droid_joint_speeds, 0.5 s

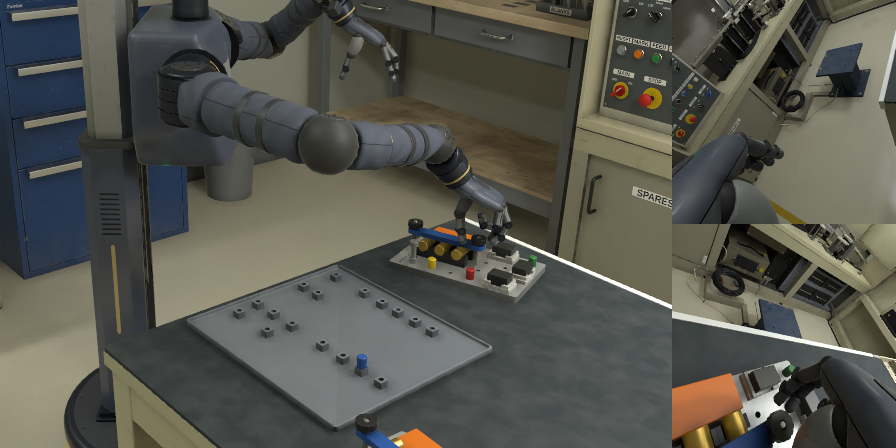R joints 89 46 -103 98 53 -55 63, 616 -202 73, 1 -1 -100, 100 7 1, 43, tips 14 15 124, 23 73 126, 6 73 126, -10 40 65, -21 39 59. L joints 50 68 -19 135 71 -101 50, 422 294 256, 0 0 -100, -100 0 0, 96, tips 15 12 123, 21 -106 124, 4 -106 125, -12 -107 122, -28 -104 102. Torso joints 559. Base. Camera 272 -1794 802, 4 91 -41, 100 -3 3

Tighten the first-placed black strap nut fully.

[0.06, 0.07, -0.08, -0.14, 0.60, 0.43, -1.10, 0.62, -0.006, 0.021, 0.000, 0.000, 0.000, 0.000, 0.001, 0.000, -0.002, 0.000, 0.000, 0.003, 0.000, 0.000, 0.000, -0.01, 0.00, 0.00, 0.00, 0.00, 0.00, 0.00, 0.00, 0.000, 0.000, 0.000, 0.000, 0.000, 0.000, 0.000, 0.000, 0.000, 0.000, 0.000, 0.000, 0.000, 0.000, 0.000, 0.001, 0.000, 0.000, -0.002]
